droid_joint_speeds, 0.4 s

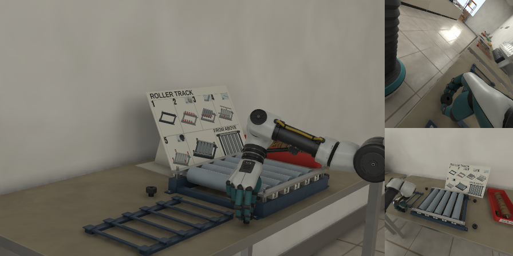R joints 34 3 72 41 -102 -80, 518 -155 31, 0 0 -100, 4 100 0, 24, tips 15 27 124, 24 65 125, 6 65 125, -10 41 58, -21 40 53. Torso joints 428. Base. Camera 90 1221 532, 39 -90 -19, -91 -40 5

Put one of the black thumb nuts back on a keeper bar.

[0.05, 0.04, 0.31, 0.11, -0.28, 0.24, 0.91, 0.000, 0.000, 0.000, 0.000, 0.000, 0.000, 0.000, 0.000, 0.000, 0.000, 0.000, 0.000, -0.001, 0.002, -0.002, 0.000, 0.000, 0.000, 0.000]
